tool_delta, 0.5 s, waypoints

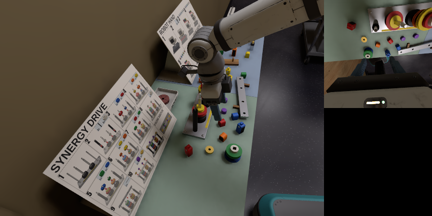R 128 468 410, 24 97 -9, 38 -1 93, 68. Camera 638, -9 73 67, 99 12 0

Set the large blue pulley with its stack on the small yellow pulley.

R453445584501527501500
